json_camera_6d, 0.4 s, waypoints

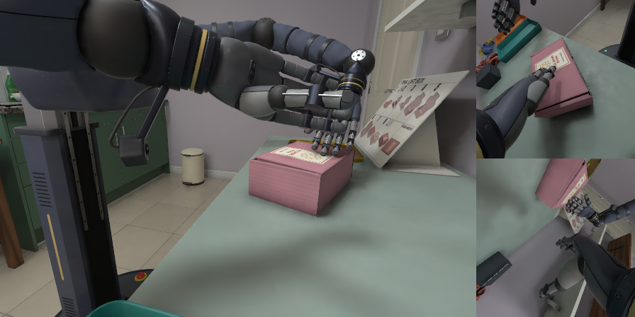R 102 -46 243, 90 25 -36, 37 2 93, 96, tips 15 -12 123, 21 106 124, 4 106 125, -12 107 122, -28 103 103. L 224 -32 605, -8 91 41, 50 -32 80, 29, tips 55 -104 75, 27 -143 96, 4 -153 102, -18 -145 98, -40 -123 85. Base. Camera 1011, 1 -96 -27
{"right": {"position": [0.102, -0.046, 0.243], "rotation": [-0.239, 0.968, 0.079, 0.368, 0.015, 0.930], "gripper": 0.096, "thumb": [0.015, -0.012, 0.123], "index": [0.021, 0.106, 0.124], "middle": [0.004, 0.106, 0.125], "ring": [-0.012, 0.107, 0.122], "little": [-0.028, 0.103, 0.103]}, "left": {"position": [0.224, -0.032, 0.605], "rotation": [-0.862, -0.272, 0.427, 0.500, -0.323, 0.804], "gripper": 0.029, "thumb": [0.055, -0.104, 0.075], "index": [0.027, -0.143, 0.096], "middle": [0.004, -0.153, 0.102], "ring": [-0.018, -0.145, 0.098], "little": [-0.040, -0.123, 0.085]}, "base": [0.000, 0.000, 0.000]}

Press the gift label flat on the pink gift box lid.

{"right": {"position": [0.104, -0.046, 0.243], "rotation": [-0.243, 0.967, 0.079, 0.378, 0.020, 0.926], "gripper": 0.096, "thumb": [0.015, -0.012, 0.123], "index": [0.021, 0.106, 0.124], "middle": [0.004, 0.106, 0.125], "ring": [-0.013, 0.106, 0.121], "little": [-0.029, 0.105, 0.103]}, "left": {"position": [0.216, -0.045, 0.603], "rotation": [-0.867, -0.273, 0.417, 0.493, -0.348, 0.798], "gripper": 0.025, "thumb": [0.055, -0.105, 0.074], "index": [0.026, -0.143, 0.097], "middle": [0.001, -0.143, 0.111], "ring": [-0.018, -0.144, 0.097], "little": [-0.040, -0.123, 0.085]}, "base": [0.000, 0.000, 0.000]}
